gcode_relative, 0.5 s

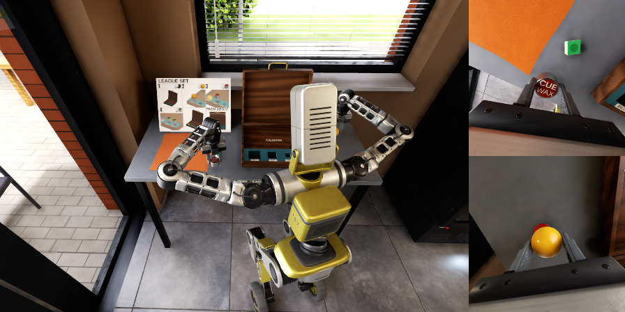R 379 -380 71, 1 0 -100, 32 95 0, 56. L 360 289 60, 0 -1 -100, -3 -100 1, 42. Base. Camera -440 428 860, 69 -21 -69, -29 -96 -1

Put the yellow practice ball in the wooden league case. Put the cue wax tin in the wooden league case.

T1 G91 G1 X-3.2 Y116.9 Z13.6 A0.0 B0.0 C0.0 S45.9
T2 G91 G1 X56.4 Y14.6 Z22.9 A0.5 B0.0 C-14.1 S32.1
